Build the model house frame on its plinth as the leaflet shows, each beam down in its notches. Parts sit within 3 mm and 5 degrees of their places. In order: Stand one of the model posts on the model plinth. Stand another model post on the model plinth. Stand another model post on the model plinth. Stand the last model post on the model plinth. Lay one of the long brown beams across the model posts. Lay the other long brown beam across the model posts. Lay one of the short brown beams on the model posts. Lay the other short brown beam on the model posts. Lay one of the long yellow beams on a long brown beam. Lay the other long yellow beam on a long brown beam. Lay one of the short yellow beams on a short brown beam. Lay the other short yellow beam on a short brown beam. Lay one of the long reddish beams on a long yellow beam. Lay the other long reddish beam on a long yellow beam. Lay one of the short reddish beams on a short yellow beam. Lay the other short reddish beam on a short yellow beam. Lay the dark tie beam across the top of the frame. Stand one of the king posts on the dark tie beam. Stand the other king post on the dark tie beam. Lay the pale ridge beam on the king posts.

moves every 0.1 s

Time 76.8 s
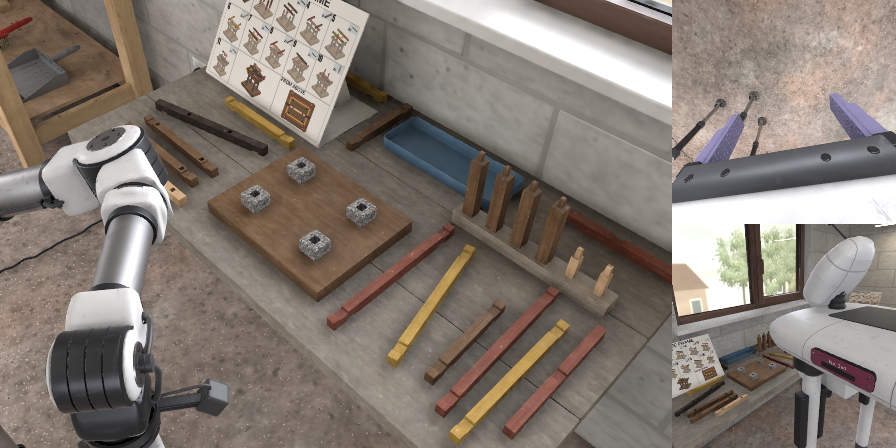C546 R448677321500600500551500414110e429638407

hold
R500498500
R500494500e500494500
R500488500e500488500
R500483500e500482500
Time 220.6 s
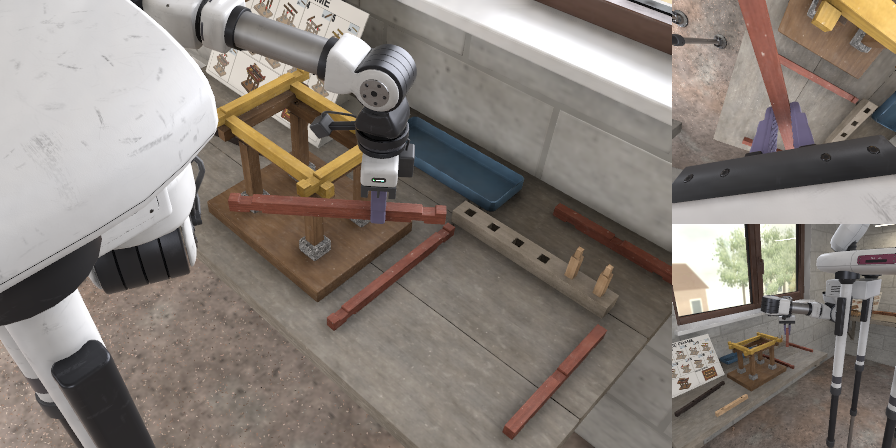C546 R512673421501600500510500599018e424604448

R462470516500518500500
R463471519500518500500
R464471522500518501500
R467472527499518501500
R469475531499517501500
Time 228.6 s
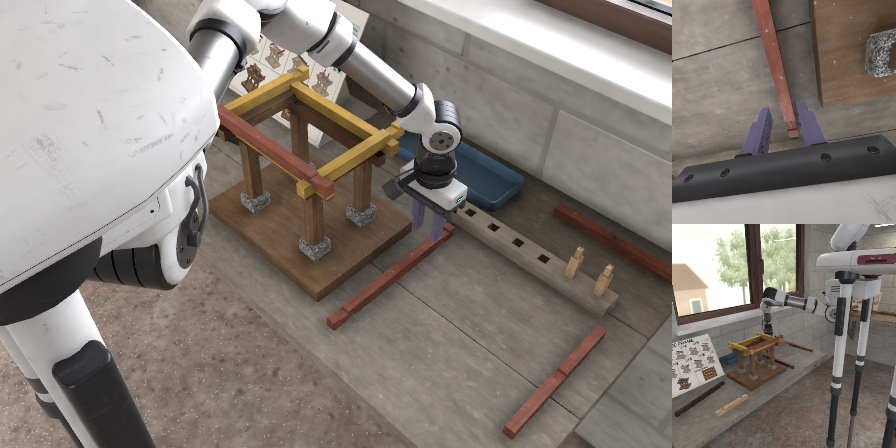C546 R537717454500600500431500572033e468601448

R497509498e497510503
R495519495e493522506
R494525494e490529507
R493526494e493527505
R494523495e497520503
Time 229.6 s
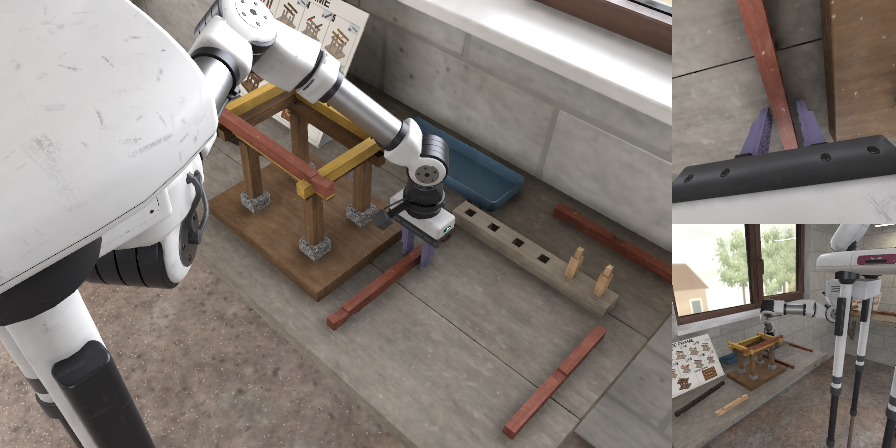C546 R533731450500600500431500572033e463616451

R500499500
hold
hold
hold
hold
R500499500
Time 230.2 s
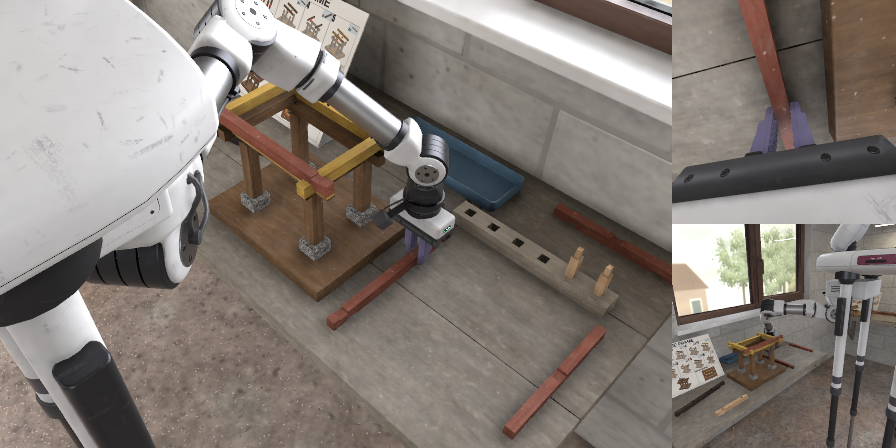C546 R533731450500600500431500572018e463616451

R500492500
R500484500
R500480500
R499480500
R499488500
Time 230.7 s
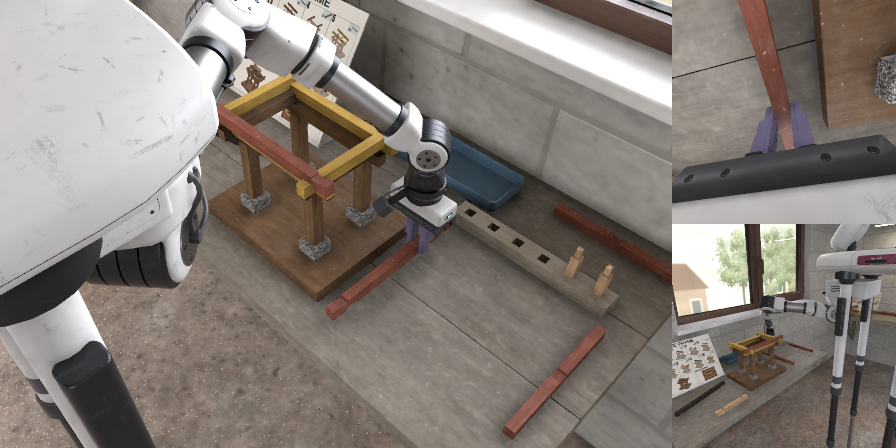C546 R533723450501600500431500572018e461610451

hold
R500500500
hold
R500497499
R502485498500498500500
R505470496500494501500
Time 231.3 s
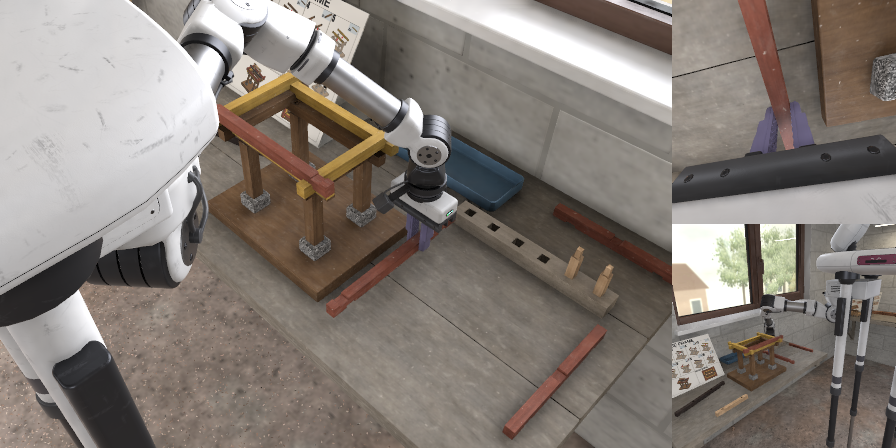C546 R534720450501600500430500571018e460608451

R507459496500489501500
R507454496500485500500
R507453497500483500500e492478496
R506454498500482500500e490484497
R505455499499482500500e489489498
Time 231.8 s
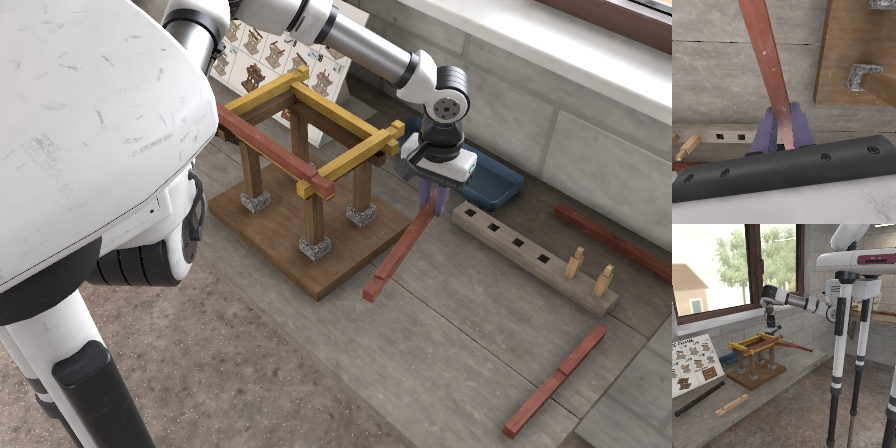C546 R537696448500600501413500549018e457595448

R504454500499482500500e487493499
R501454504500481501500e485499501
R498455508500481501500e486495499
R492459515500482500500e483498500
R486464523500482500500e480495499
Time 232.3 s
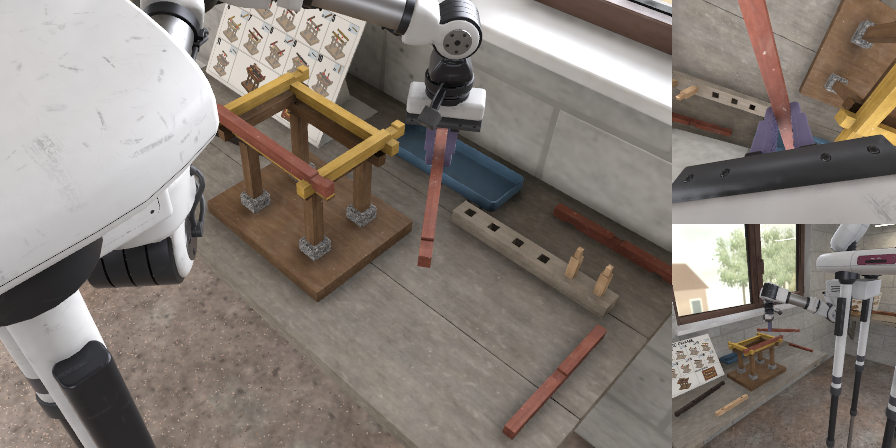C546 R537671452500600500401500517018e449592448

R479476529500481500500e477501500
R474486532500482500500e475508501
R472494534500482500500e476509501
R471497535500482500500e477501498
R470498535500482500500
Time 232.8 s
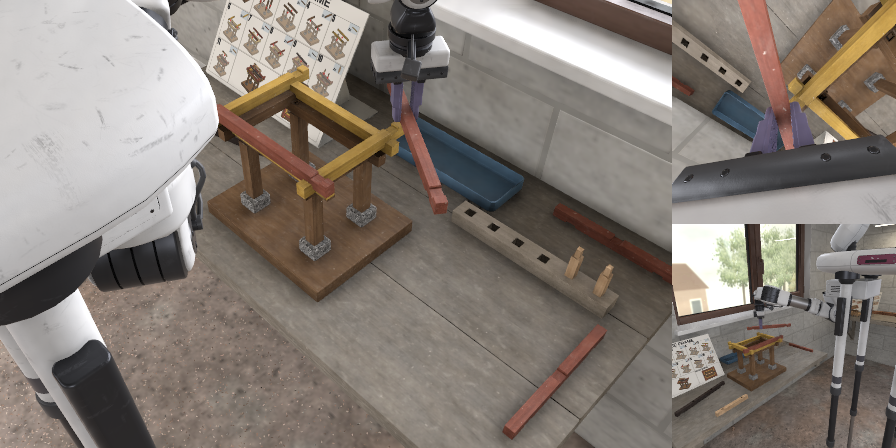C546 R525664467500600500401500485018e436594448

R470497535500481500500
R470495535500481501500
R470494535500482501500
R469497534500482500500
R467501532500482500500
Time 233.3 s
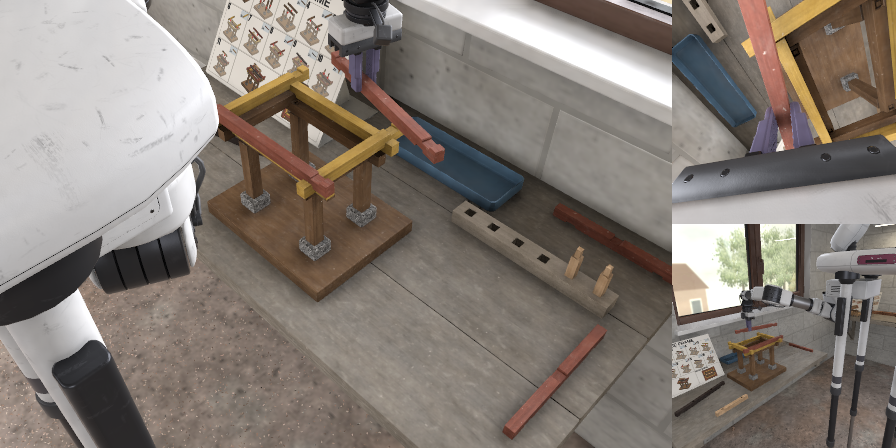C546 R508662486500600500412500452018e427593446

R464508530500483500500
R463515527500486500500
R468516522500490500500
R477512516500495500500
R488506509501498500500
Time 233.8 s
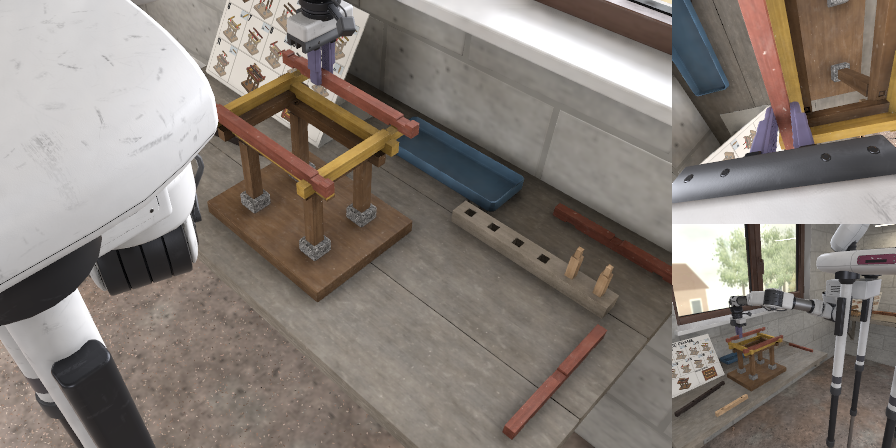C546 R489668501500600500428500431018e420597445

hold
hold
hold
R499501500
R499503500
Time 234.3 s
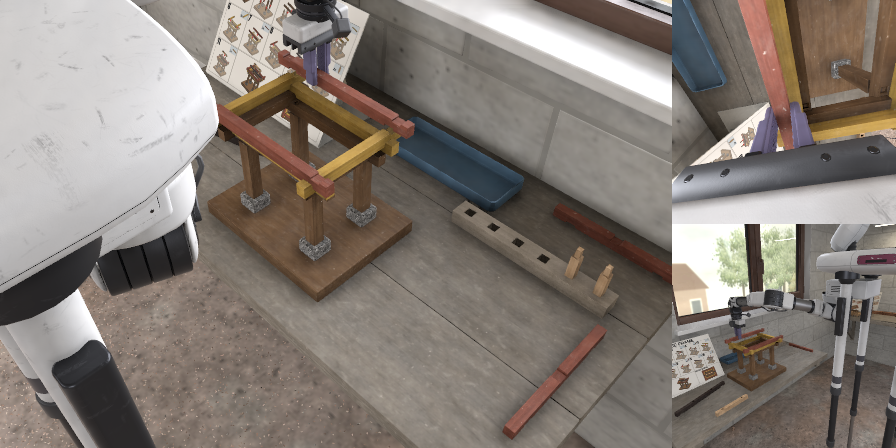C546 R488669502500600501428500431018e419597445

R499505500
R500506500
R500507500
R500507500
hold
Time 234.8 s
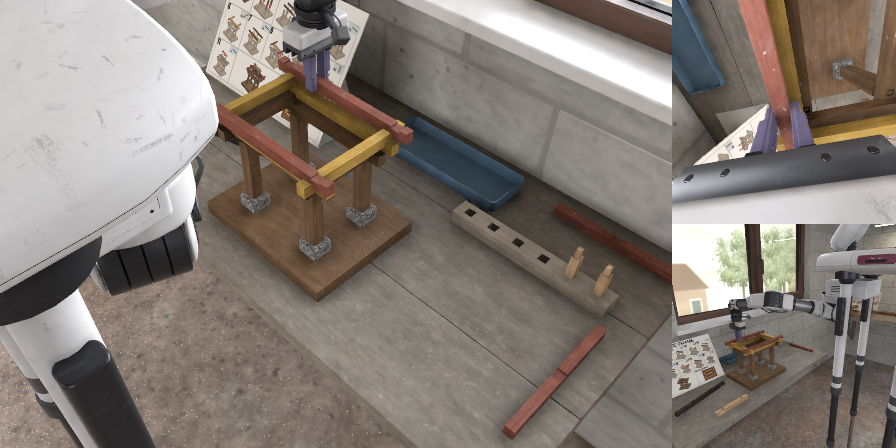C546 R488672502500600500428500431018e419598445

R500501500
hold
hold
R500500500500500500515
hold
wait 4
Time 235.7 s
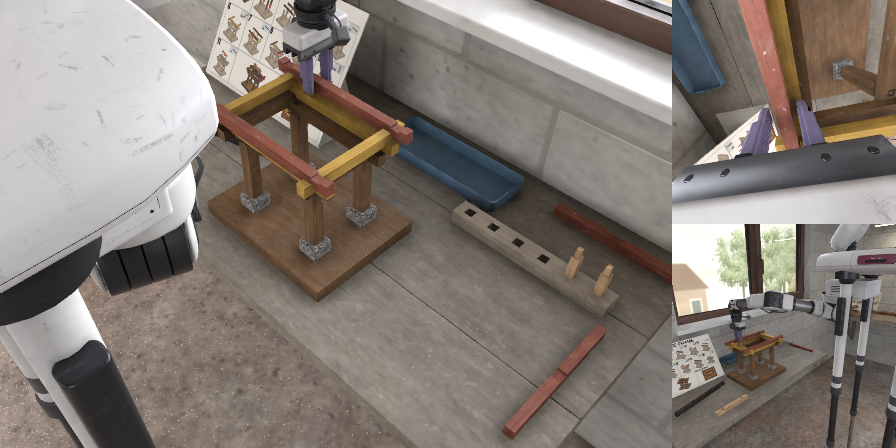C546 R488672502500600500428500431033e419599445

R500494500
R499483500
R499475500
R500473500
R500479500
